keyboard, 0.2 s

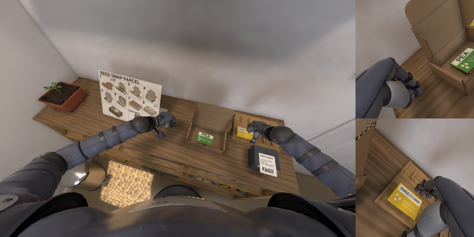R 405 629 317, 0 100 -1, 22 1 97, 93, tips 15 -7 124, 21 101 125, 4 101 126, -13 102 121, -28 100 105. L -29 610 360, 29 95 8, -60 25 -76, 0, tips 12 -50 121, 21 -47 124, 5 -53 125, -13 -50 121, -28 -53 109. Base. Head 0 56. Camera 1548, 0 83 56, 100 0 0

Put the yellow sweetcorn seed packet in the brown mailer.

R> d9 f17 w26 e3 l1 x1
